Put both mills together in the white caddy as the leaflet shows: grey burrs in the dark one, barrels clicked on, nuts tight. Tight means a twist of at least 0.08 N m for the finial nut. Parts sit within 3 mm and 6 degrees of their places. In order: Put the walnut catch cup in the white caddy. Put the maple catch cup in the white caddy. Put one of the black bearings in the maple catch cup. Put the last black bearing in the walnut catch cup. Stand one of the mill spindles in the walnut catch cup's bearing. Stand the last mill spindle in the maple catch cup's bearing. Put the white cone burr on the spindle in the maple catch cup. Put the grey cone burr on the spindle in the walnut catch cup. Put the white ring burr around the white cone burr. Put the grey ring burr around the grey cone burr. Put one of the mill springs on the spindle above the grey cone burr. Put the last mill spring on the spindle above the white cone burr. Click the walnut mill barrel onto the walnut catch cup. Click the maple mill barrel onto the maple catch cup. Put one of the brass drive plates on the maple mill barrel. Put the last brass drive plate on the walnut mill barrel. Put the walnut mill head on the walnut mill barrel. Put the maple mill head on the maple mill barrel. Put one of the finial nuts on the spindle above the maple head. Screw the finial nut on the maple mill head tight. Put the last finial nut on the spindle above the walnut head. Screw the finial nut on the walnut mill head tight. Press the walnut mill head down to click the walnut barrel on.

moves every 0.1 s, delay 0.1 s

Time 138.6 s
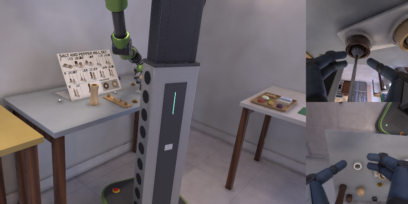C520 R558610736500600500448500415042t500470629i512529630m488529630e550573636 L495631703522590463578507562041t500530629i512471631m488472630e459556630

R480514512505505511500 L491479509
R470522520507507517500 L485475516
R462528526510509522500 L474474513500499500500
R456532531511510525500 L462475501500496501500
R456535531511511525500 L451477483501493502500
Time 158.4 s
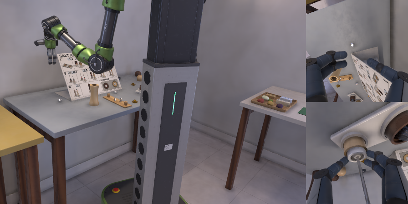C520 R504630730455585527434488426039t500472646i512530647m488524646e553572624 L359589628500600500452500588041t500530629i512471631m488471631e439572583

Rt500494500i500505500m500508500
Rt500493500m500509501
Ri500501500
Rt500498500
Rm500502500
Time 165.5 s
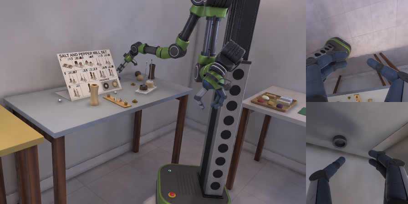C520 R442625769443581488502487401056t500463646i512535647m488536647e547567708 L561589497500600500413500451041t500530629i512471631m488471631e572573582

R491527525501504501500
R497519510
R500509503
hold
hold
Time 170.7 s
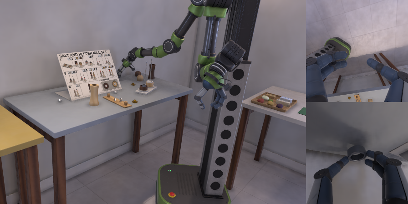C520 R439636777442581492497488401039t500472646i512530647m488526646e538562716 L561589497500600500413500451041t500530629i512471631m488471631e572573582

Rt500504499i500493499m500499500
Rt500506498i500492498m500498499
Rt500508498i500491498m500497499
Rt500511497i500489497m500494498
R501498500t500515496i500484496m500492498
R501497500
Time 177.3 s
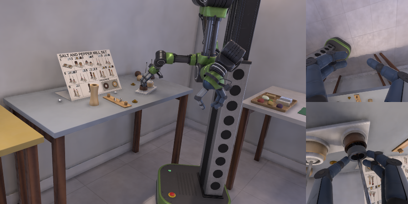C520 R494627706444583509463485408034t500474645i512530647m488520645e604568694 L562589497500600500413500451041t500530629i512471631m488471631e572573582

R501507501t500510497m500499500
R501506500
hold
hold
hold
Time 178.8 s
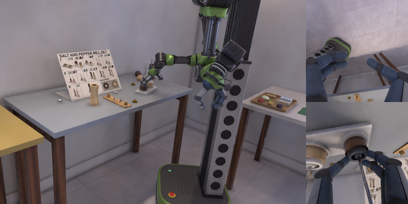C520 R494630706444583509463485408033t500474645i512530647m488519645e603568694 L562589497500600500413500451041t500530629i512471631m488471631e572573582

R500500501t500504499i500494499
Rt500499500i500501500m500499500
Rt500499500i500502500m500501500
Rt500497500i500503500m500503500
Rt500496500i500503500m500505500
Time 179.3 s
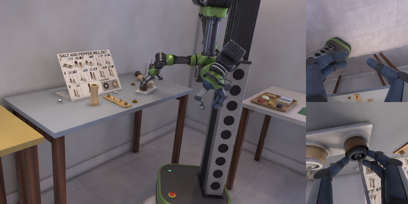C520 R494630706444583509463485408036t500473645i512532647m488520645e603568693 L562589497500600500413500451041t500530629i512471631m488471631e572573582

Rt500492500i500506500m500511501
Ri500503499m500511501
Ri500500499m500509501
Rm500506501
Ri500499500
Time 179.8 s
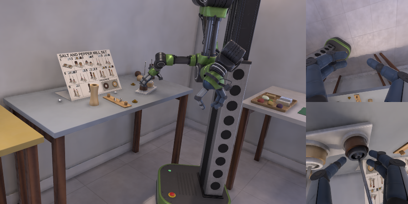C520 R494630706444582509463485408052t500465645i512536647m488531646e603568693 L562589497500600500413500451041t500530629i512471631m488471631e572573582

R502494500
R504485499
R511478495
R521475490
R521478476499495499500
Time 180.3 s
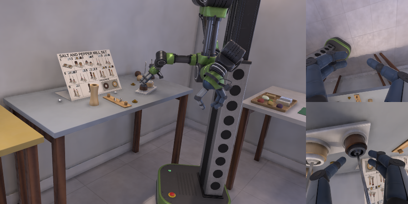C520 R495626705444582509463485408053t500465645i512535647m488534646e605567694 L562589497500600500413500451041t500530629i512471631m488471631e572573582

R511484459497488498500
R490493445495480498500
R470499440494474497500
R449504448493470497500
R434507464494469498500
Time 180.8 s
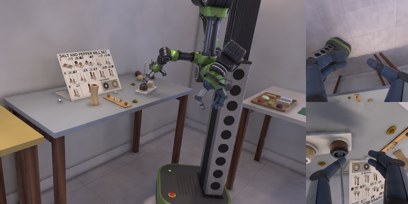C520 R496620689445584496480482404053t500465645i512535647m488534646e605567700 L562589497500600500413500451041t500530629i512471631m488471631e572573582

R424509481494470498500
R419508492494471499500
R418507498494471499500
R418505500494472499500
R428503501494475499500
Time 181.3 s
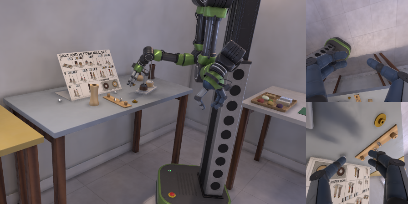C520 R466624678457584467521473406053t500465645i512535647m488534646e580573691 L562589497500600500413500451041t500530629i512471631m488471631e572573582

R444501502495481500500
R465499503497487500500
R483499503
hold
hold
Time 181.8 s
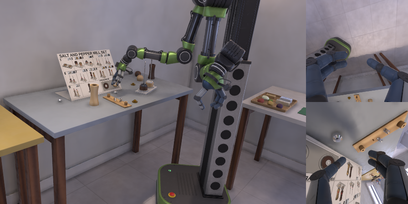C520 R445625678469582452544467416053t500465645i512535647m488534646e557571690 L561589497500600500413500451041t500530629i512471631m488471631e572573582

hold
hold
R500499500 B500501500
B496509500
B490522499
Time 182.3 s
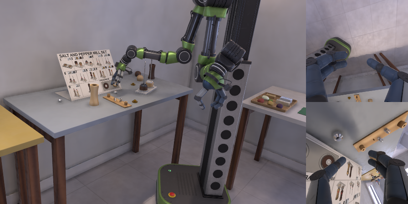C520 R445625678469582452545467417053t500465645i512535647m488534646e556571690 L561589497500600500413500451041t500530629i512471631m488471631e572573582

B484536498
B480546498
B477552499
B478551499
B481545498
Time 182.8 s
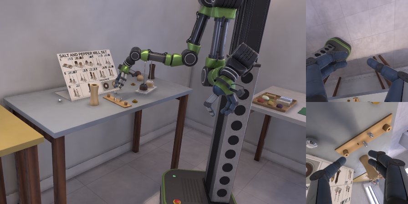C520 R453625659469582452544468416053t500465645i512535647m488534646e565571671 L569589478500600500413500451041t500530629i512471631m488471631e580573562

B485533498
B491519499
hold
hold
hold
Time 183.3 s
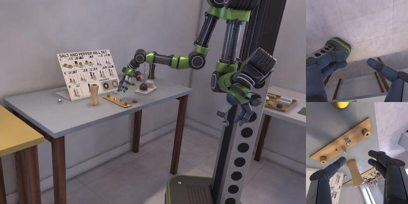C520 R460624644468582452544468416053t500465645i512535647m488534646e571571656 L575589462500600501412500452041t500530629i512471631m488471631e586573548

hold
hold
hold
hold
hold
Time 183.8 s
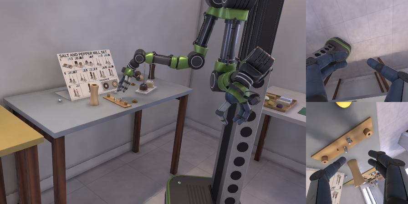C520 R460625645469582452544468416053t500465645i512535647m488534646e571571657 L575589463500600501412500452041t500530629i512471631m488471631e586573548

hold
R501508504t500503500i500497500m500497500
R502515505t500512500i500488500m500488500
R502521504
R502520503t500512500i500488500m500488500
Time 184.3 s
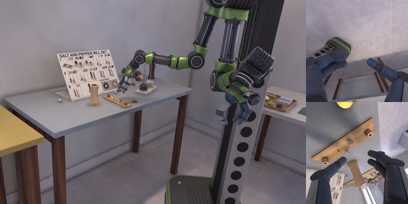C520 R459627646469582452544468416047t500468645i512532647m488531647e571571657 L575589463500600500412500452041t500530629i512471631m488471631e586573548

R501514501t500502500i500499500m500499500
R501507501t500506498i500495499m500495499
Rt500501500i500498500m500499500
Rt500506499i500495499m500495499
Rt500501501i500498500m500498500
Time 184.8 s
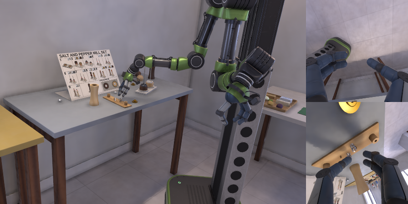C520 R460632646469582452544467416025t500479644i512521646m488521646e571571657 L575589463500600500412500452041t500530629i512471631m488471631e586573548

Rt500502500i500498500m500498500
Rt500507497i500493498m500494498
R501501500t500501500i500499500m500499500
R501508499t500505499i500497499m500497499
R501515498t500498501i500502501m500502501
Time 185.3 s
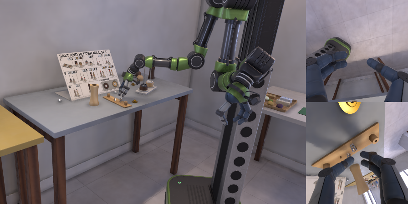C520 R460633646469582452544468416015t500484644i512516645m488516645e571571657 L575589463500600500412500452041t500530629i512471631m488471631e586573548

R501519499t500497501m500502501
R501519499
R501513500t500497501i500501501
hold
hold
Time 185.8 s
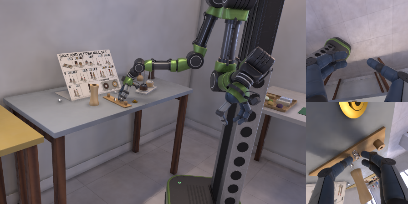C520 R460640646469582452544467416020t500481645i512518646m488518646e570571657 L575589463500600500412500452041t500530629i512471631m488471631e586573548

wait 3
Rt500504501i500495500m500496501
hold
Rt500504500i500495500m500495500
Rt500506500i500494500m500494500
Rt500506500i500495500m500494500
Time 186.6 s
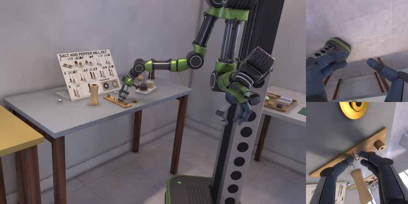C520 R460640646469582452544468416013t500485646i512514647m488515647e570571657 L575589463500600500412500452041t500530629i512471631m488471631e586573548

Ri500494500m500494500
Rt500500499i500499499m500494499
Rt500503499i500497499m500498499
Rt500506497i500494497m500497498
Rt500508497m500497498
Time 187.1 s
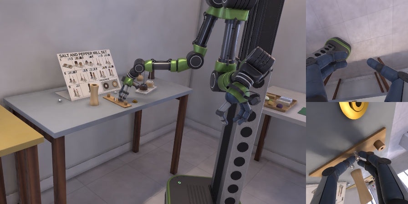C520 R460640646469582452544468416005t500488646i512512647m488507647e570571657 L575589463500600500412500452041t500530629i512471631m488471631e586573548

Ri500493498m500498499
Ri500492497
Rt500505499
Rt500504499
hold
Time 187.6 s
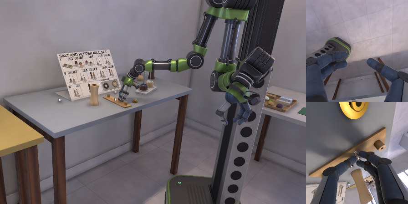C520 R460640646469582452544468416001t500491645i512513648m488505645e570571657 L575589463500600500412500452041t500530629i512471631m488471631e586573548

hold
R501498501
R501496501
R501494501
R501491500
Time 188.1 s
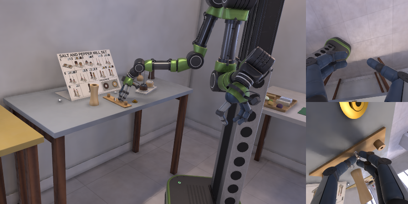C520 R460639646468582452544468416002t500490645i512513648m488505645e570571657 L575589463500600500412500452041t500530629i512471631m488471631e586573548

R501484501
R502474503500501500500
R507462512500505500500
R513452523499509500500
R519447535499513500500
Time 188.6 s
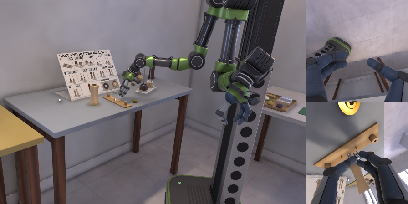C520 R461630648467582453541468415002t500490645i512513648m488505645e572571657 L575589463500600500412500452041t500530629i512471631m488471631e586573548

R524446544499516499500
R527448549499518499500
R529449551499519499500
R529450551500520498500
R529449551500520498500
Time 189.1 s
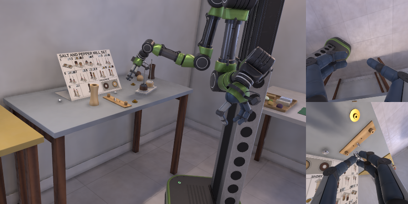C520 R471608666457581461520466408002t500490645i512513648m488505645e581572657 L575589463500600500412500452041t500530629i512471631m488471631e586573548

R529450552500520497500
R530451553500521498500
R531453554500523498500
R532457554499524498500
R533463555497526499500
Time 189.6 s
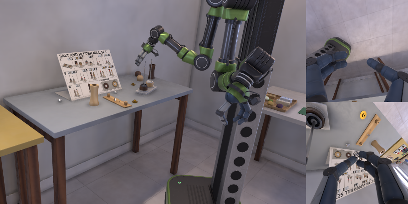C520 R483588688449583475491466406002t500490645i512513648m488505645e583573658 L575589463500600500412500452041t500530629i512471631m488471631e586573548

R531471552496526499500
R524488540496520500500
R515503525498513500500
R508509512
hold
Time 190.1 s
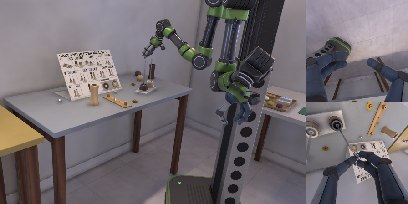C520 R493581704444582486465462415002t500490645i512513648m488505645e582572660 L575589463500600500412500452041t500530629i512471631m488471631e586573548

R502502502500501499500
hold
hold
hold
R501501500
R501503500501500500500
